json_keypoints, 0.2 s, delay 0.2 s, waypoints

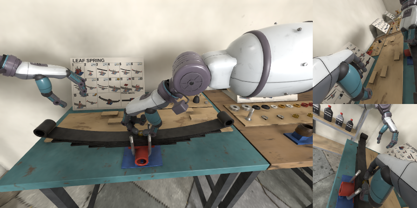R 574 26 98, 2 7 -100, 37 93 7, 3, tips 24 40 133, 27 73 136, 9 55 83. L 719 298 169, 17 -20 -97, -63 73 -26, 57, tips 21 -19 153, 30 -97 155, 6 -96 155. Base. Head -4 31. Camera 269 -6 396, 85 -6 -52, -7 -100 0
{"right": {"points": [571.7, 18.0, 217.3, 570.2, 15.1, 96.7, 578.7, 36.8, 98.4], "thumb": [23.6, 40.1, 133.2], "index": [27.5, 73.3, 136.1], "middle": [8.9, 54.6, 83.1]}, "left": {"points": [698.1, 321.7, 285.1, 694.3, 326.1, 159.2, 742.7, 269.8, 179.3], "thumb": [21.3, -19.0, 152.9], "index": [29.9, -96.7, 154.8], "middle": [5.8, -96.1, 154.7]}, "base": [0.0, 0.0, 0.000], "head": [-0.070, 0.542]}

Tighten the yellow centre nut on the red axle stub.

{"right": {"points": [570.5, 18.3, 215.9, 568.7, 13.3, 95.2, 578.6, 38.8, 97.1], "thumb": [23.4, 38.0, 133.1], "index": [27.2, 76.2, 136.0], "middle": [8.9, 54.5, 84.0]}, "left": {"points": [697.8, 321.6, 285.7, 694.1, 325.9, 159.9, 742.4, 269.8, 179.9], "thumb": [21.3, -19.3, 152.8], "index": [29.8, -97.6, 154.5], "middle": [5.8, -96.0, 154.7]}, "base": [-0.1, 0.1, 0.000]}
